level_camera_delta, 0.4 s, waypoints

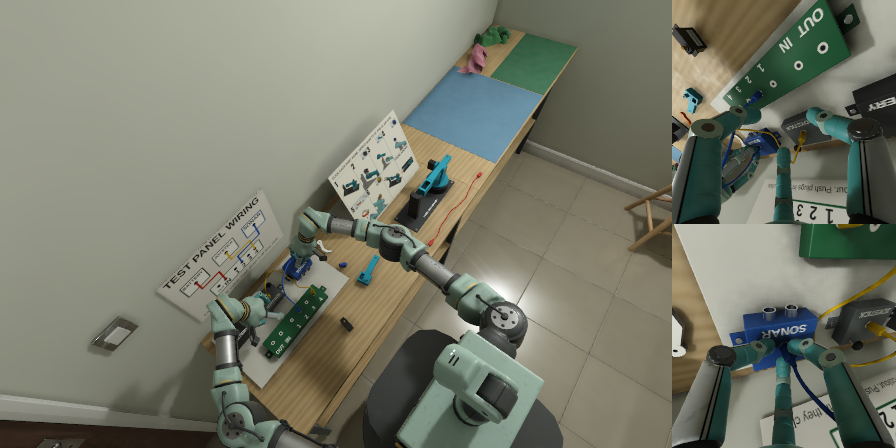R -262 1182 580, -35 93 -13, -86 -38 -34, 16, tips 0 -20 146, 12 6 149, -13 6 148. L -334 1118 362, 26 93 26, -66 37 -65, 59, tips 0 38 147, 32 -19 147, -32 -19 147. Base. Camera 2069, -9 85 52, 99 10 0

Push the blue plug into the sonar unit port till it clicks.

R500499501500500500484t500500500i483494493m520496491 L500500500500500500499t500501500i500500500m500500500 B500500500
